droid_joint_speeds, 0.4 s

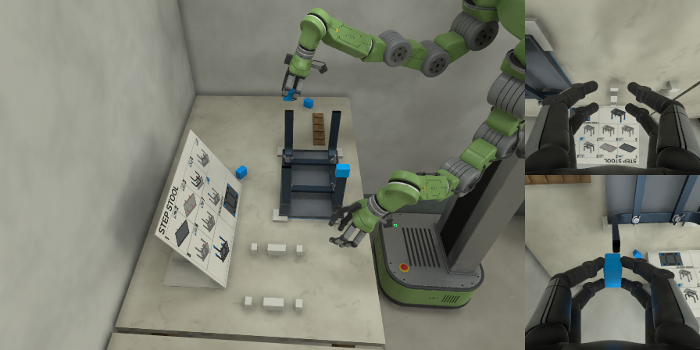R joints -20 60 40 20 128 129 61, 712 4 1144, 31 1 -95, -1 100 0, 18, tips 18 -16 145, 18 18 146, -18 17 145, -18 -17 145. L joints 39 -6 58 69 58 -113 -86, 550 461 959, 57 0 -82, 1 100 0, 42, tips 18 29 146, 18 -29 147, -18 -29 146, -18 28 146. Torso joints 694. Base. Camera 680 1132 1874, 9 -70 -71, -100 -9 -4

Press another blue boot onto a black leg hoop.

[-0.02, -0.13, 0.06, 0.07, 0.00, -0.01, 0.03, 0.98, 0.000, 0.000, 0.000, 0.000, 0.000, 0.000, 0.000, 0.000, 0.000, 0.000, 0.000, 0.000, 0.00, -0.01, 0.00, 0.00, 0.01, 0.00, 0.00, 0.67, 0.000, 0.000, 0.000, 0.000, 0.000, 0.000, 0.000, 0.000, 0.000, 0.000, 0.000, 0.000, 0.000, 0.000, 0.000, 0.000]
